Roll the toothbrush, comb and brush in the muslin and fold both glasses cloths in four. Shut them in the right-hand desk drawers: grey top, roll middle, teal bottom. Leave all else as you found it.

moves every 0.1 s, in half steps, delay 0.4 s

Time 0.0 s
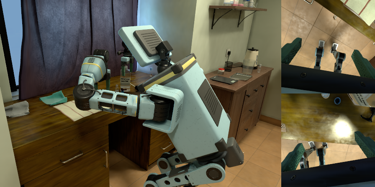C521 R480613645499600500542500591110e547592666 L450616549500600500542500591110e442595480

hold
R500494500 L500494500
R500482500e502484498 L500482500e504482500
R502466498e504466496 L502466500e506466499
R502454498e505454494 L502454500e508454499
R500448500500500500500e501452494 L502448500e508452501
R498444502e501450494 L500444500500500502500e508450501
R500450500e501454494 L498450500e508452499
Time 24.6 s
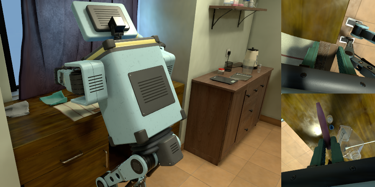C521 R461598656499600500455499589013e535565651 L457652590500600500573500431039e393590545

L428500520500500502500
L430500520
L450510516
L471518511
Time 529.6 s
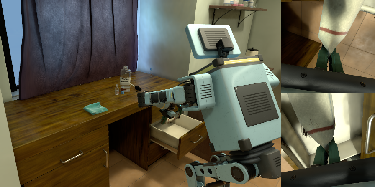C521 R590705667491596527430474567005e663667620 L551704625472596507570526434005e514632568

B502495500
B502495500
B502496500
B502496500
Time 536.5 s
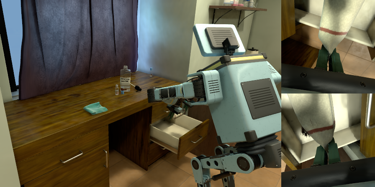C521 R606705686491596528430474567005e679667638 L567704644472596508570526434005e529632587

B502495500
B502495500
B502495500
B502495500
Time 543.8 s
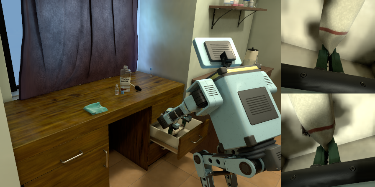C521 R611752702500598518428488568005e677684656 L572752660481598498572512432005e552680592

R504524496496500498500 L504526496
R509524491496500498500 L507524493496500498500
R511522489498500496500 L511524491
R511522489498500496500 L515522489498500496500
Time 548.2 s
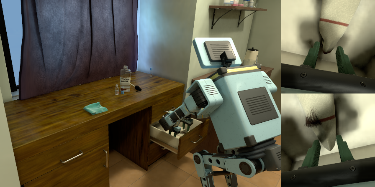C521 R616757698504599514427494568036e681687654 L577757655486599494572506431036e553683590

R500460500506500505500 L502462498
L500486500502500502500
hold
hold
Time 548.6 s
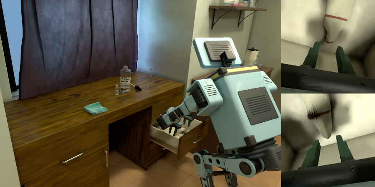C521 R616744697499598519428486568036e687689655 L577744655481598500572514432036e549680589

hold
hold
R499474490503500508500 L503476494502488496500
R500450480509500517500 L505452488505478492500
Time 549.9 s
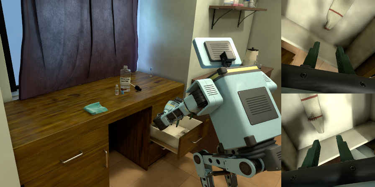C521 R616721687475592531433461563036e700694651 L579721650491600502591509461036e544679584

R518486435507498515500 L505472484503468490500e479480492
R518486435509498513500 L507474487503468490500e477480492
R520486437509498513500 L507476487501470490500e477478492
R519500443507498511500 L505486488501470490500e481482490
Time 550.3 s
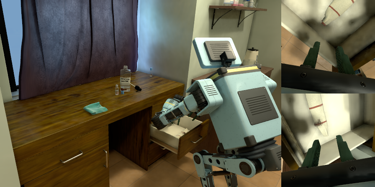C521 R620717672463586536438448559036e710698643 L581714646498600502599502486036e539675582

R520514454505500507500 L503494492501470490500e487492485
R522522460504500504500 L503500492499472488500
R524522460503500506500 L503502492501472488500
R524522460505500507500 L503502492501472490500
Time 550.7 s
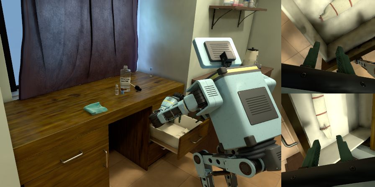C521 R624715660456580540442440555036e719701634 L582710644504600504600496506036e535671580

R525524462506500505500 L503500492501472490500
R524524460504500504500 L503498494501470490500
R522526460504500504500 L503500494499470490500
R515542469504500504500 L505500494497470492500
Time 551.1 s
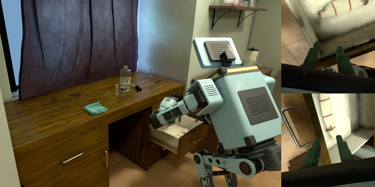C521 R629721651453576544444436553036e728701627 L582710642512599507595487530036e534673576

R508564481504500504500 L504500496497470494500
R503574488504500504500 L504500496497470494500
R505572490504500502500 L504498496495470493500
R505572490504500502500 L502498496495470492500
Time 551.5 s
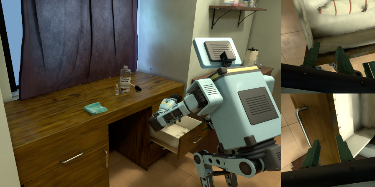C521 R633727644450574545446433551036e736699621 L583710641516598509586482548036e535675572

R505568488e507498493 L502498496495472493500
R503542492502500502500 L500500498496482496500
hold
R500502500
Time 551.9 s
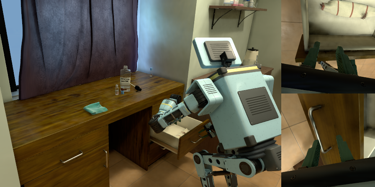C521 R634744641449571548448430549036e739699617 L584710640520598509570479569036e536677570

hold
R500502502
R491512509
R484522517
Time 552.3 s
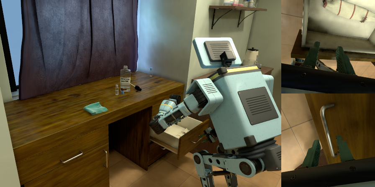C521 R634748641448571548449429549036e739699616 L584710640521597509566479572036e536677569

R480526520
R482526517
R489516509
R496506504
hold
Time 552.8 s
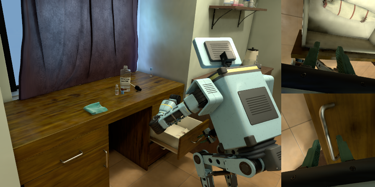C521 R631752643448571548449429549036e736700618 L584710640521597509566479572036e536677569

hold
R500500500500500500464
hold
hold
hold
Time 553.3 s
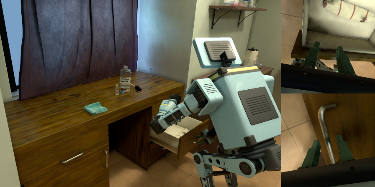C521 R630754645448571548449429549036e734700618 L584710640520597509566479572036e536677569

R502502498
hold
hold
hold
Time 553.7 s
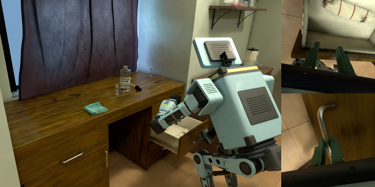C521 R630754645448570548449429548010e734700618 L584710640521597509566479572036e536677569

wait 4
R498502504
R491500511
R480502522
R471502532 L500500500
R469502533
R469502533
R471502534
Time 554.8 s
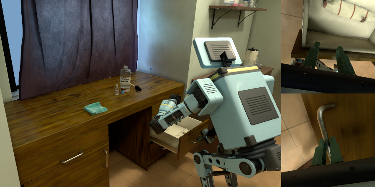C521 R628754647448571548449429548010e732701619 L584710640520597509566479572036e536677569

R471502532
R469502531
R469502533
R469504533
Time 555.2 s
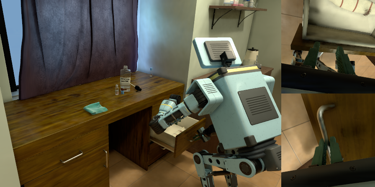C521 R621754653448571548448429548010e726702623 L584710640520597509566479572036e536677569

R469504531
R469504531
R469504531
R469504531
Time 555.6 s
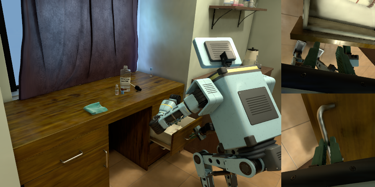C521 R616754658448571548448429548010e719702627 L584710640520597509566479572036e536677569

R471504530
R471504530
R469504531
R469504531
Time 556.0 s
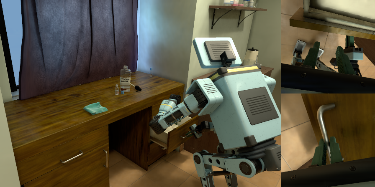C521 R609754665448571548448429548010e712702631 L584710640520597509566479572036e536677569

R471504532
R471504532
R469504531
R469504531
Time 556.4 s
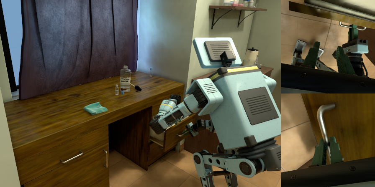C521 R602754671448571548448429548010e705701634 L584710640520597509566479572036e536677569

R471504530
R471504530
R473504532
R471504532
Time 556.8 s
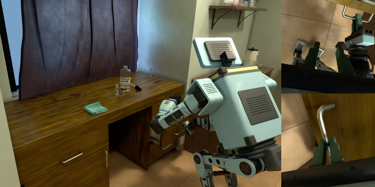C521 R595754678448571548448429548010e698699637 L584710640520597509566479572036e536677569

R471504532
R471504532
R471504530
R476504526
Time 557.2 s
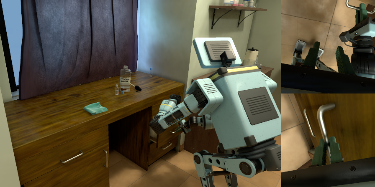C521 R589754683448571548448429548010e690697641 L584710640520597509566479572036e536677569

R480504522
R482504521
R480504520
R484504519
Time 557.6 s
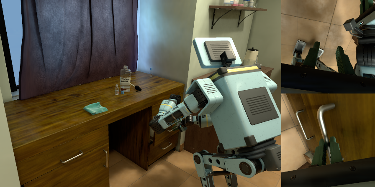C521 R583754689448570548449429548010e682693643 L584710640520597509566479572036e536677569

R489502515
R491504513
R489504513
R491504511
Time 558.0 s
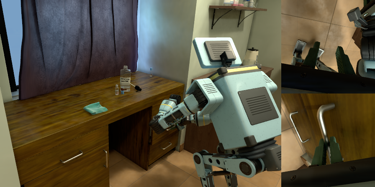C521 R578754694448570548449429548010e676690645 L584710640520597509566479572036e536677569

R495504510
R495504508
R495504508
hold
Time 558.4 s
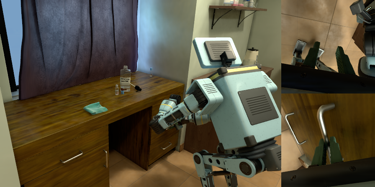C521 R576754696448570548449429548010e672688646 L584710640520597509566479572036e536677569

hold
R499504506500500500526
R502504502
hold
R500498496
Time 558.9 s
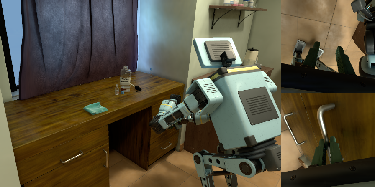C521 R575754696448571548448429548010e672687646 L584710640520597509566479572036e536677569

hold
hold
hold
hold
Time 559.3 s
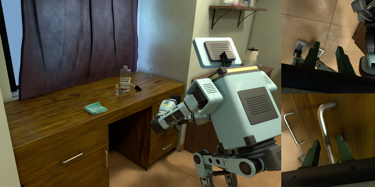C521 R576754697448571548448429548036e672688646 L584710640521597509566479572036e536677569

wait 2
R507490493
R513482487
R515480485e534514505
R513482485e530512507
R515482487
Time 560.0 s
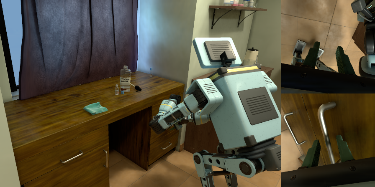C521 R577753696448571548448429548036e673688646 L584710640521597509566479572036e536677569

R519482488
R535492489
R551502492
R561506495
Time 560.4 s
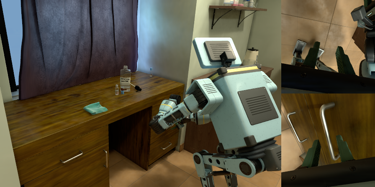C521 R579749693448571548448429548036e680691647 L584710640521597509566479572036e536678569

R560506497
R560508497
R561508495
R561506495
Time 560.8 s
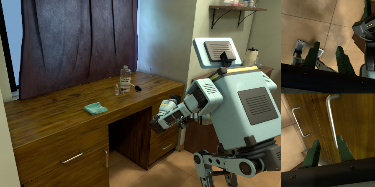C521 R589748691448571548448429548036e691695646 L584710640521597509566479572036e536678569

R557506495
R534504497
hold
R500500500
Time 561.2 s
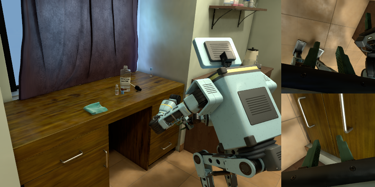C521 R604750690448571548448429548036e705697646 L584710640521597509566479572036e536678569

hold
hold
B500503500
B499510500
B499517500
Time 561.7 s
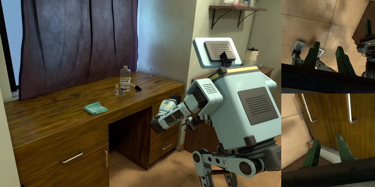C521 R607750690448571548448429548036e709697645 L584710640521597509566479572036e536678569

B499523500
B499528500
B498531500
B498534500
B498535500
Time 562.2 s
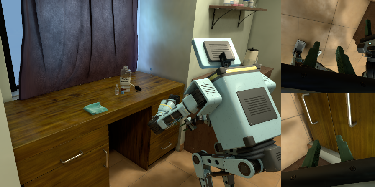C521 R603750687448571548448429548036e704697642 L580710637520597509566479572036e531678566

B498534500
B498531500
B498528500
B498524500
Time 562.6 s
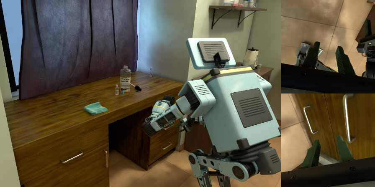C521 R589750679448571548448429548036e691697635 L566710629520597509566479572036e519678559

B499518500
B500511500
hold
hold
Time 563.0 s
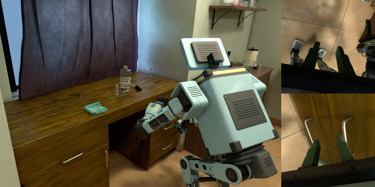C521 R579750674448571548448429548036e681697629 L556710624521597509566479572036e508678553

hold
hold
hold
hold
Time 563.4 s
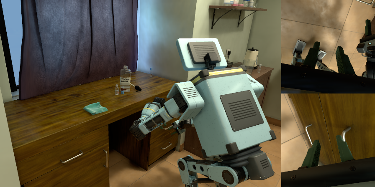C521 R576750672448571548448429548036e678697628 L553710622521597509566479572036e505678552

R500508500e500508498 L500508500e504512500
R500520498e500522496 L500520500e508530501
R500534498e501540494 L500532498e508548501
R500542500e500550496 L500542500e506558503
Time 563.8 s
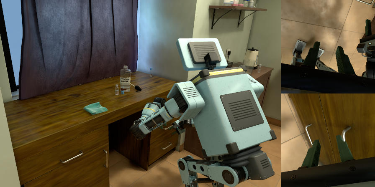C521 R576750672448571548448429548036e678697628 L553710622521597509566479572036e505678552

R500552500e500554496 L500552500498500500500e506562503
R500556500500500500500e498554496 L502556500e508562501
R500550500e500552498 L502548500e504558502
R500542500e502552500 L500542500e502554504
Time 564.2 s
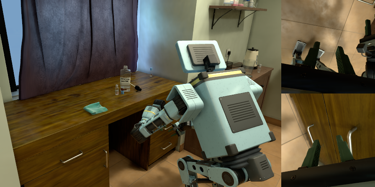C521 R576758671448571548448429548036e678705627 L553718622521597509566480572036e507687551

R502540500e502550500 L498540502e500554504
R500538500e502550502 L500538502e500552504
R500538502e500548502 L500538500e500552504
R500536502e500548502 L500536500e500550504
